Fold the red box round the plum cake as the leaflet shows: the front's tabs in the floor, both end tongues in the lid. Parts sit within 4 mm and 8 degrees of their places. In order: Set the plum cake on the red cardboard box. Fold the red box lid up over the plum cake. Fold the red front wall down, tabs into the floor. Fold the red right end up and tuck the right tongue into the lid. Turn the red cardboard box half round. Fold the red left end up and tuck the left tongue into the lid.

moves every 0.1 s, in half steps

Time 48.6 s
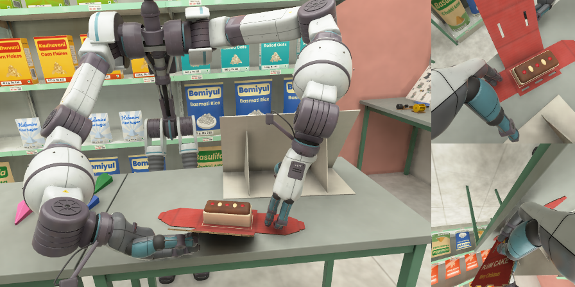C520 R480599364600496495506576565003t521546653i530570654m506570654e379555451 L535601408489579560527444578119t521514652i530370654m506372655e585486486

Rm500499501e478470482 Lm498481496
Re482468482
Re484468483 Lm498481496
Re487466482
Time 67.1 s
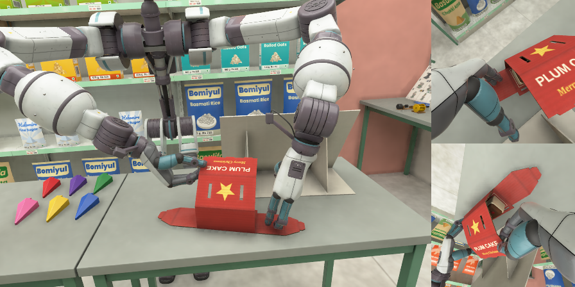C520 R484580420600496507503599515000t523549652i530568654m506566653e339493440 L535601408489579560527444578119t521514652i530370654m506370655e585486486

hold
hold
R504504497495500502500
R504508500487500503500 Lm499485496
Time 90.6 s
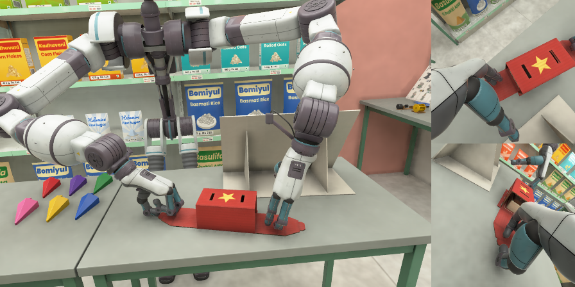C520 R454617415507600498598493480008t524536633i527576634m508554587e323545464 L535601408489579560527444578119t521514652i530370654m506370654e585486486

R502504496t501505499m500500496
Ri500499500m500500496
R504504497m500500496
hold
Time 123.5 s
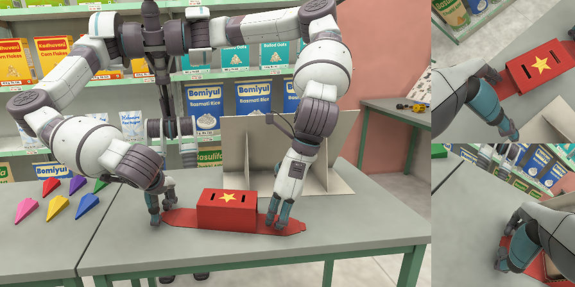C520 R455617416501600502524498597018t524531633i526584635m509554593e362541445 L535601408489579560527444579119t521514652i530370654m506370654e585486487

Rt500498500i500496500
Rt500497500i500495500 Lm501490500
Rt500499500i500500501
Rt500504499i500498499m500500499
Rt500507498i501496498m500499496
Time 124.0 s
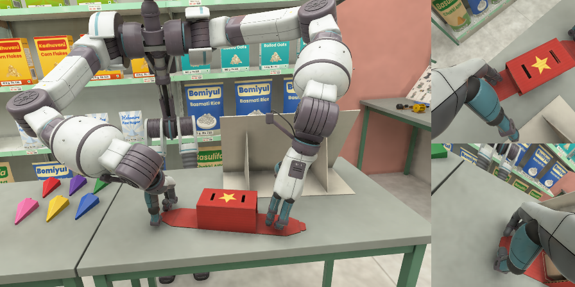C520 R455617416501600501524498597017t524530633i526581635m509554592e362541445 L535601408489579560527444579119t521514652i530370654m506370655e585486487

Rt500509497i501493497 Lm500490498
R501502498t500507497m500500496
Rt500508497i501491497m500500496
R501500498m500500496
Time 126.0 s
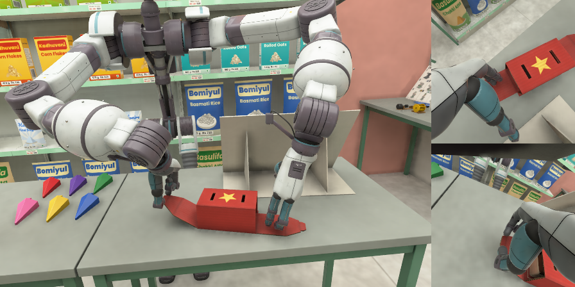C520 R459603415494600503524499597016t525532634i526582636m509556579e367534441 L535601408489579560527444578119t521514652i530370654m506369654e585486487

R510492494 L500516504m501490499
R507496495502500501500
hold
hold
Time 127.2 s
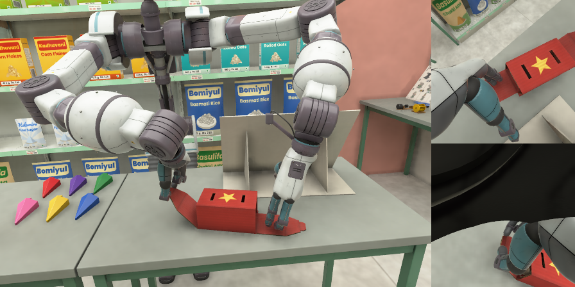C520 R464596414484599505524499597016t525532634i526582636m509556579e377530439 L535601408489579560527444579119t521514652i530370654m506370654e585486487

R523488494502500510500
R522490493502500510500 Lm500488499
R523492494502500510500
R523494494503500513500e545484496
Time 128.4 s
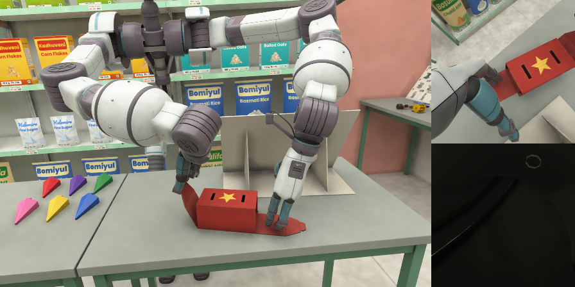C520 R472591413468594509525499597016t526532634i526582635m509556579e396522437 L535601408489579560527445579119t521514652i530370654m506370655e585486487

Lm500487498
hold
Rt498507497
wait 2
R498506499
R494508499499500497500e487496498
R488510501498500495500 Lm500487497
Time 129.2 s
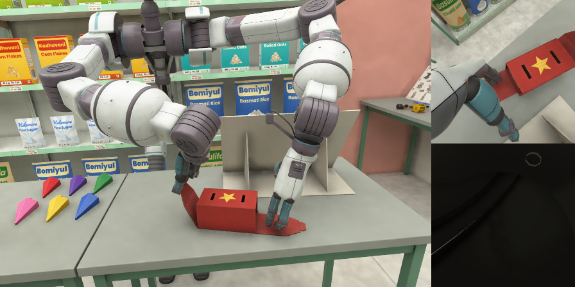C520 R472591413469595508525500597016t526532634i526582635m509556579e394521436 L535601408489579560527444579119t521514652i530370654m506370655e585486487

R483514503499500493500
R479518503500500491500
R478518504499498488500 L500514504
R476522503499500488500
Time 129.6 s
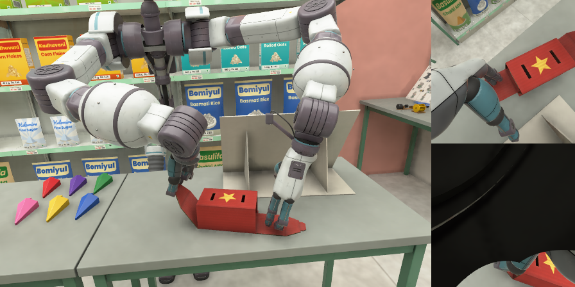C520 R467593414475597507524500597016t525532634i526582635m509556579e386523436 L535601408489579560527444579119t521514652i530370654m506369654e585486487

R476526503497500487500
R478524504498500486500 Lm500488499
R481522502498500486500
R484522501499500488500t497507497i502490496
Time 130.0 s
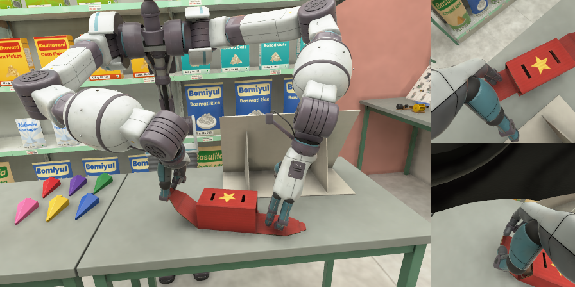C520 R463598415485599505525499597016t525532634i526582635m509556579e375527438 L535601408489579560527444579119t521514652i530370654m506369654e585486487

R484520501499498488500
R487520500498498490500e470506505
R490516497499500493500
R495512497500500496500
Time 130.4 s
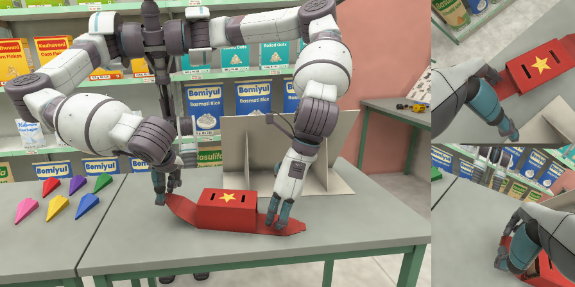C520 R460601415492600503525499597016t525532634i526582635m509556579e368528439 L535601408489579560527444579119t521514652i530370654m506369654e585486487

R498510499
R501506498501498498500
R501504498
hold
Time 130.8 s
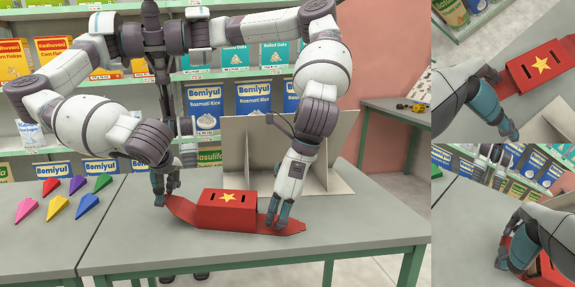C520 R459602415494600503524499597016t524532634i526582635m509556579e367529440 L535601408489579560527444579119t521514652i530370654m506369654e585486487

hold
Rt499504498i501495498
Rt499500500i500499500 Lm500489499
Rt500499500i500501500
R501502498500500500500
Rt500498500i500502500
Rt500496500i499505500m500499506
Rt500493500i499508500m500498509
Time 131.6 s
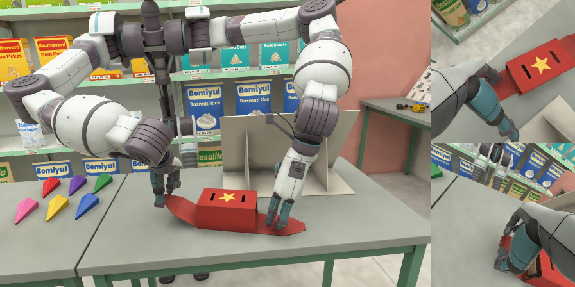C520 R459602415494600503524499597019t524530634i526584635m509555580e367529440 L535601408489579560527444579119t521514652i530370654m506370655e585486487

Rt500496500m500498509
Rm500500507
Rm500501505 Lm499488498
hold
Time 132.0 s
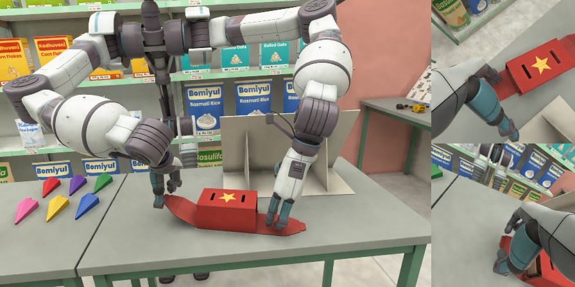C520 R459602415494600503524499597026t524526634i525591635m509554591e367529440 L535601408489579560527444579119t521514652i530370654m506370655e585486487

Rm500500502
R499502497
R496500500501500498500m500500501
R490498502
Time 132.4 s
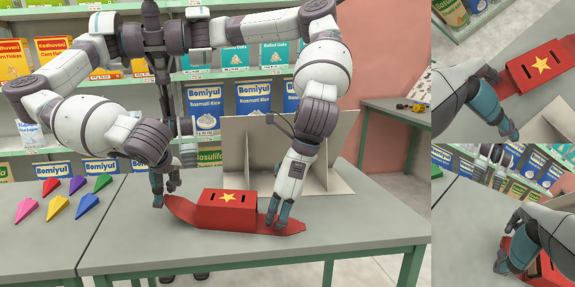C520 R458602416494600503524498597026t524526634i525591635m509554593e366529440 L535601408489579560527444579119t521514652i530370654m506370655e585486487

R486496502499500497500
R484494501498500495500
R480492499
R480494499500500496500
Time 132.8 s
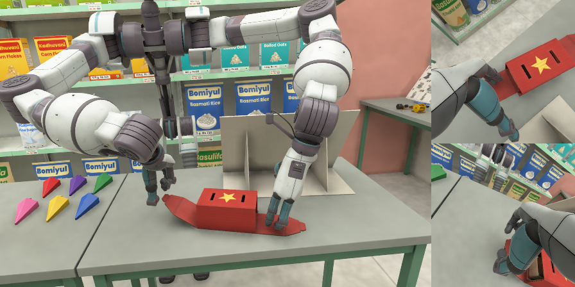C520 R455600416497600502524499597026t524526634i525591635m509554593e361529441 L535601408489579560527444579119t521514652i530370654m506370655e585486487

R488498501
R493502501501500498500 Lm500488498
hold
hold
hold
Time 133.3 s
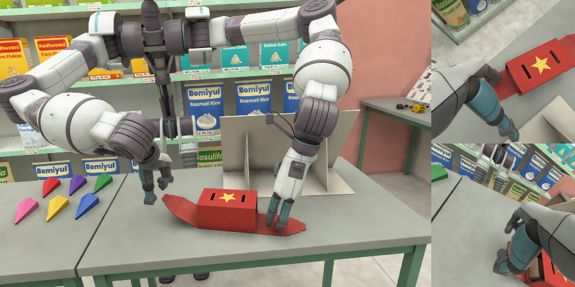C520 R453600417499600502524498597026t524526634i525591635m509554593e358529441 L535601408489579560527444579119t521514652i530370654m506370654e585486487

hold
R499502497501500503500t500501499i500499499
Rt500503499i500497499m500500499
R499500497500498504500t500502500i500498500m499500500
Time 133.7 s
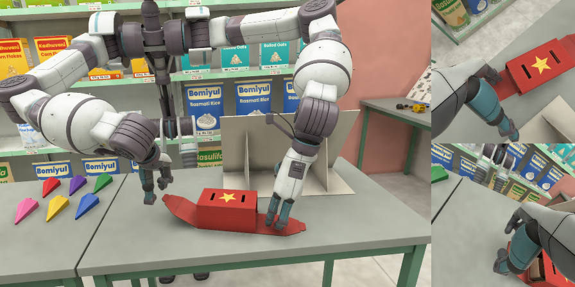C520 R453600416498600502524498597024t524527633i525589635m509554592e358529441 L535601408489579560527444579119t521514652i530370654m506370654e585486487

R499500497501498507500t500505500i500496500m500500501
R502502496501498507500t500507500i501493500m500500501
R502504496501498507500t500510500i501494500
R502504496501498507500t500509500i501493500
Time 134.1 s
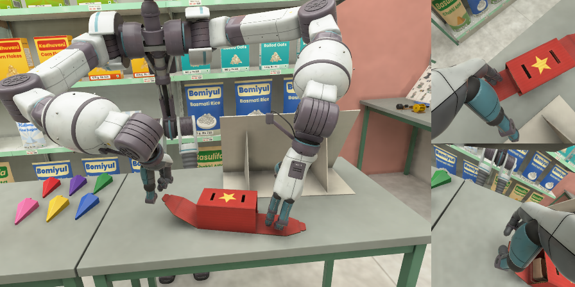C520 R453600416492600502522499597012t524536633i526582635m508554593e361528440 L535601408489579560527444579119t521514652i530370654m506370654e585486487

R503502499500498509500t500499500
R503502499502498510500t500498500i500496501e519488494
R504504497502498510500t500499500i500496501
R504506497503500513500t500503500i500495500
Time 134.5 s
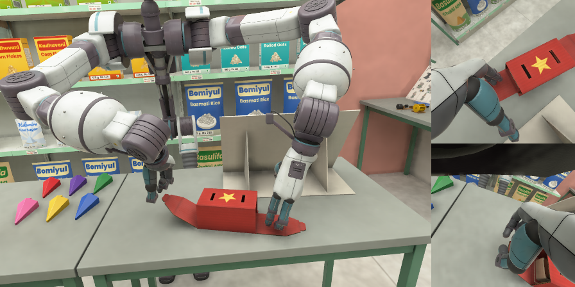C520 R453600416485599503521500598009t524536633i526577636m508554593e365526439 L535601408489579560527444579119t521514652i530370654m506369654e585486487

R505510498503500515500t500504500i501494500
R504508496503500515500t500505500i501494500
R504506496502500514500i501495500
Rt500504500i501495500
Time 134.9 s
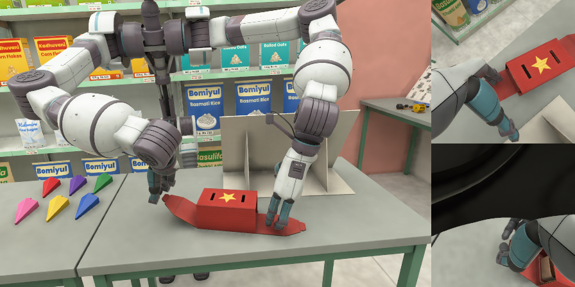C520 R453601416475597505521500598001t524541634i527570636m508554593e372526438 L535601408489579560527444579119t521514652i530370654m506370654e585486487

R501504498501500503500t500504500i501495500
Rt500504500i500496500
Rt500505500
Rt500505500
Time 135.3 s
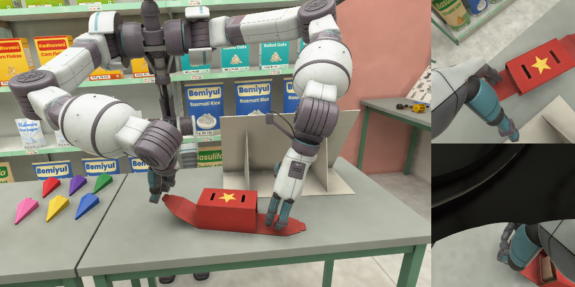C520 R453601416475597506521500598000t524546634i528566636m508554593e373526438 L535601408489579560527444579119t521514652i530370654m506370654e585486487

Rt500505500
Rt500502499
Rt500502498i500497498m500500499 Lm499489498
Rt501505497i501494497m500499496
Rt501508496i502491495
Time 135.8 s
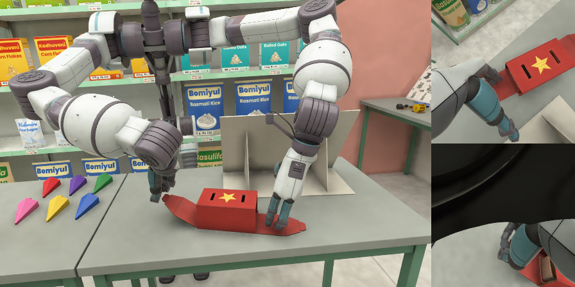C520 R453601416475597506521500598000t524549633i528564635m508554591e373526438 L535601408489579560527444579119t521514652i530370654m506370654e585486487

R503502499m500500496
R505502503m500500496
R507502504m500500496
R507502504m500500496
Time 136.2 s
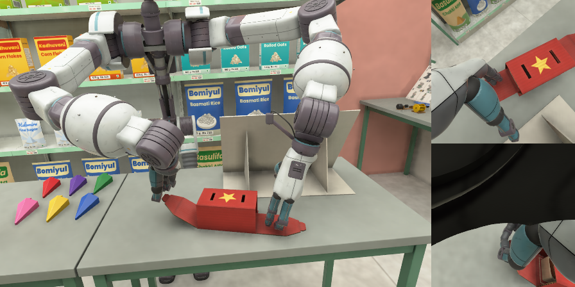C520 R454601417475597505521500598000t524549633i529564635m509554586e373527438 L535601408489579560527444578119t521514652i530370654m506370654e585486487

R508502502m500500496
R507502499m500500496
R507502499m500500496
R505500498m500501497
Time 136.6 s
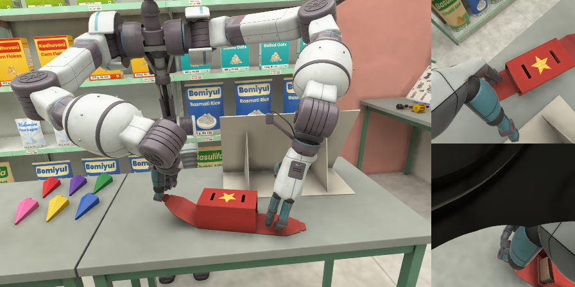C520 R455601417475597506521500598000t524549633i529564635m509554581e374527438 L535601408489579560527444578119t521514652i530370654m506370654e585486487

R507500499m500501498 Lm500489499
R508498497m500502498
R509498496t501508496
R511498496
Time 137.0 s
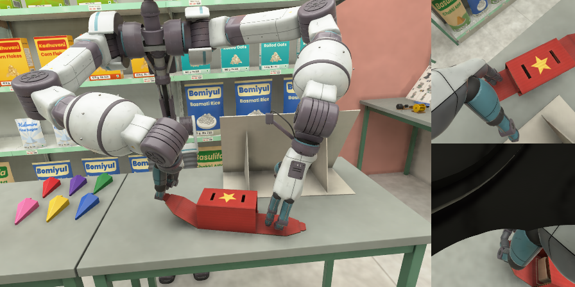C520 R456600417475597506521500598000t525549633i529564635m509556579e375527438 L535601408489579560527444579119t521514652i530370654m506369654e585486487

R511500496
R511500496
hold
R509502496
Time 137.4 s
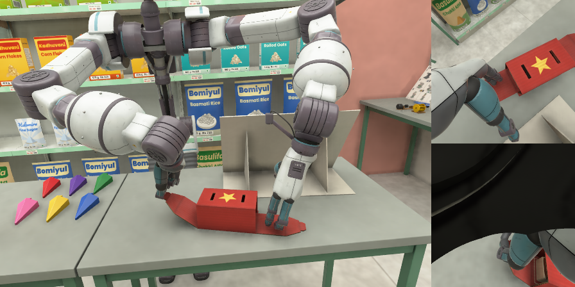C520 R457599417475597505522500598000t526549633i529564635m509556579e376526438 L535601408489579560527444579119t521514652i530370654m505369654e585486487

R511504496
R512506495
hold
hold
Lm501490499
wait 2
R509508496
R510508494
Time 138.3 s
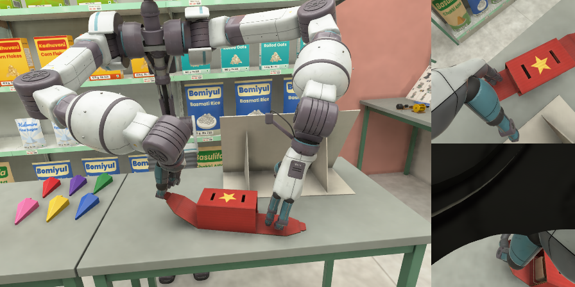C520 R458599417475597505522500598000t527549633i529564635m509556579e376526438 L535601408489579560527444579119t521514652i530370654m505369654e585486487

hold
R512510495 Lm502490500
hold
R511512496 L500518504
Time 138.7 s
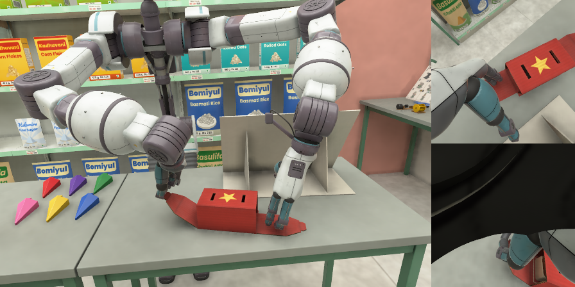C520 R458599417475597505522500598000t528549633i529564634m509556579e377526438 L535601408489579560526444579119t521514652i530370654m505369655e585486487

L500518504m502490499
R513512497
Lm502490498
hold
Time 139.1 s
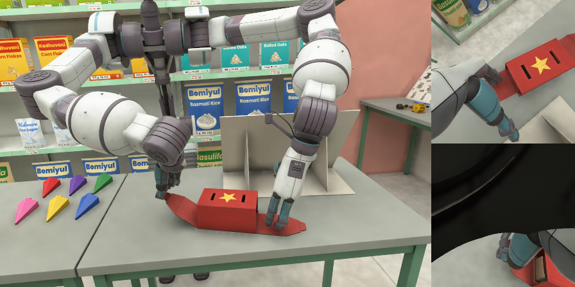C520 R458600417475597505522500598000t528549633i529564634m509556579e377527438 L535601408489580560526445579119t521514652i530370654m505370655e585486487

hold
hold
hold
Lm502490498
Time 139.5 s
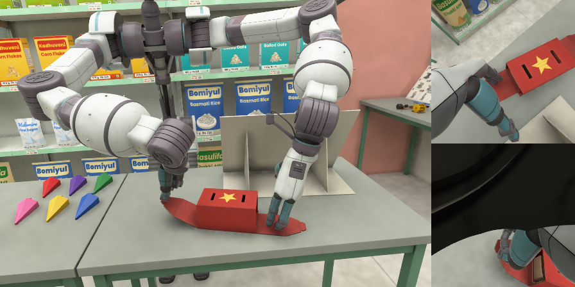C520 R460601417475597505521500598000t525549633i529564635m509556579e378527438 L536601408489579560527445579119t521514652i530370654m507370655e585486487

hold
Lm500489498
Lm500489499
hold
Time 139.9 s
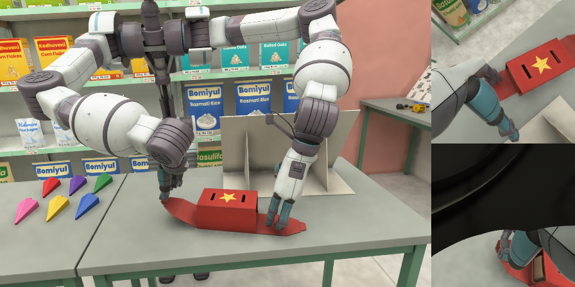C520 R459600417475597505521500598000t525549633i529564635m509556579e378527438 L535601408489579560527444579119t521514652i530370654m506370654e585486487

R501502498501504498500t500506497i500495497m500500499e495494497 Lm500489499
R499500497500510496500t501507497i501494497
R496496496500516496500t501506497i501495497m500500501
R495496497501518494500t500502499i500500499m500499506
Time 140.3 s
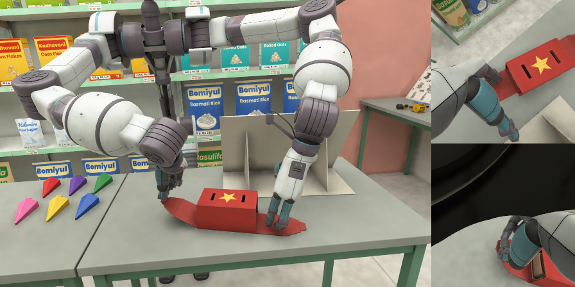C520 R459600416478597507530500596000t524549633i529564635m509556579e375526438 L535601408489579560527444579119t521514652i530370654m506370654e585486487

R497494496502520492500t500499500i499504500m500499509 Lm500489499
R497496496500524491500t500495500i499508500m500497511
R496496494500526491500t500497500i499504500m500498506
R495494493500526491500t500495500i499505500m500499505
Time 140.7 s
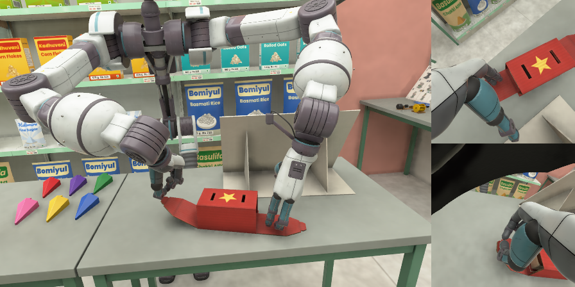C520 R459598416485598511546497589000t524546633i527571635m509553590e367528439 L535601408489579560527444579119t521514652i530370654m506370654e585486487

R496494496501528489500
R497496496502530487500t500495500i499505500m500501502e446508513
R496498496502532487500t500498500i500502500m500501502 Lm500488499
R496496494501532489500t500496500i499504500
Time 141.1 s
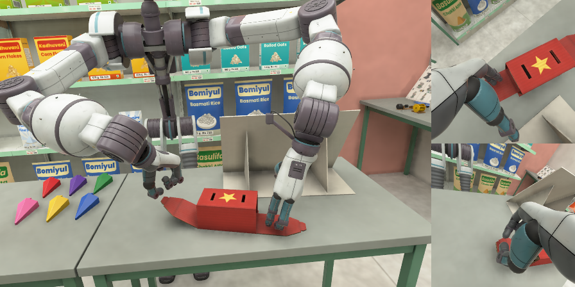C520 R458597415496599513565493576002t524542633i527575635m509554593e356530442 L535601408489579560527444579119t521514652i530370654m506370654e585486487

R497500496500532487500
R496502498500534487500t500496500i499504500
R495504497500536487500i500502500
R495504497500536487500t500498500i500502500e438516529
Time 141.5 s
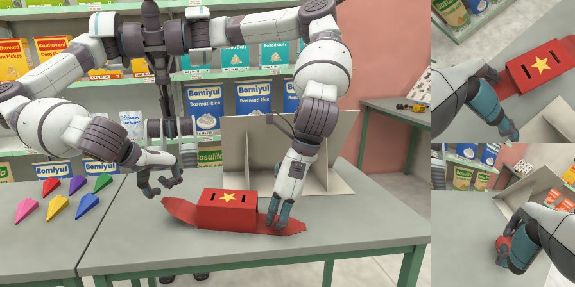C520 R458597415508599513581487557008t524538633i526579635m509554593e344534448 L535601408489579560527444579119t521514652i530370654m506370655e585486487

R495506497500536487500t500498500i500502500
R495506497500536487500
R494506499500536487500t500498500
R494504499500536487500
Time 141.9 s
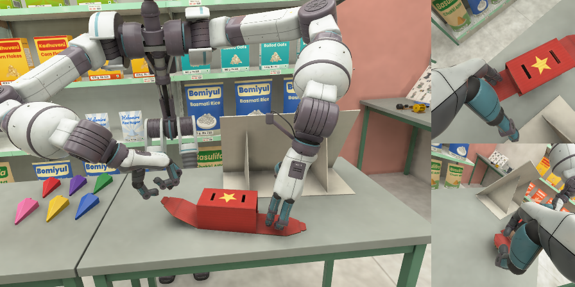C520 R457597415519598509592479534011t524536633i526581635m509554593e331538454 L535601408489579560527444579119t521514652i530370654m506370655e585486487

R496506500500534487500i500501500e448512536
R496506498500534487500 Lm500487499
R496508498500534487500t500499500i499502500
R498510499500532487500
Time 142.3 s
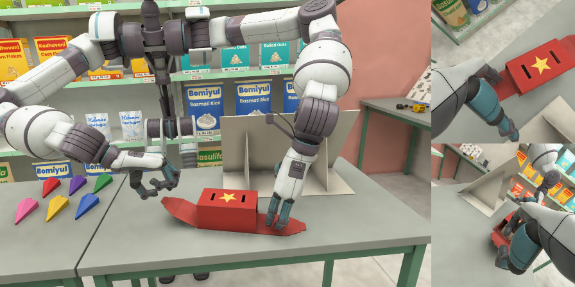C520 R457598415530595503595470510013t524535633i526582635m509554593e321540462 L535601408489579560527445579119t521514652i530370654m506370655e585486487

R500510500499530488500t500498500 Lm500487498
R498508499499530488500
R498508499498528490500i500501500e470498523
R498510499500526491500t500499501 L499514506
